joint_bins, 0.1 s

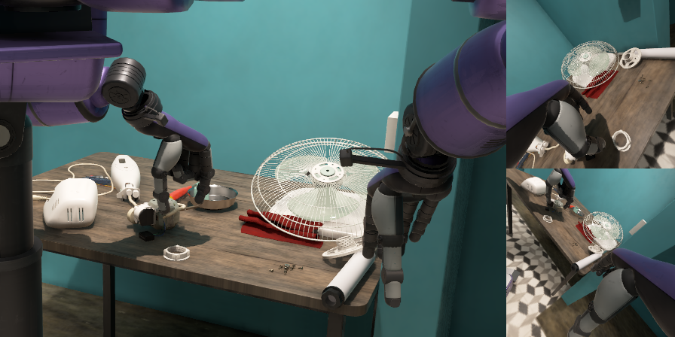R joints 94 36 -121 108 -108 25 -164, 656 -106 912, 0 0 -100, 42 91 0, 168, tips 26 -19 216, 37 182 218, 7 183 219, -22 184 213, -49 181 180. L joints -19 44 -10 143 3 -87 58, 464 460 878, 1 3 -100, -93 -38 -2, 53, tips 26 -27 218, 26 -137 219, 11 -76 130, -17 -70 116, -37 -68 105. Torso joints 597. Camera -41 -1032 1406, 40 87 -27, 91 -41 5

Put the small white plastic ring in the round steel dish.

128 128 128 128 128 128 128 255 128 128 128 128 128 128 128 128 128 128 128 128 128 128 128 126 126 121 129 121 131 126 81 128 128 128 128 128 128 128 128 128 128 128 128 128 128 128 128
